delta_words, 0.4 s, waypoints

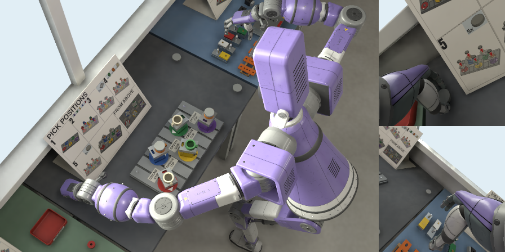R 239 1439 1179, 0 100 0, -93 0 36, 84, tips 15 -3 124, 24 96 125, 7 96 125, -10 40 66. L -386 1605 535, 0 100 0, 90 0 -43, 35, tips 15 -20 125, 24 -69 126, 6 -70 125, -10 -40 66. Base. Camera 1623, 2 89 46, 100 -2 0

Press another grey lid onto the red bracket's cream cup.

R right 0t500499500m500500500r500500500 L up 3 close 18t504464488i498517495m499518494r500500494
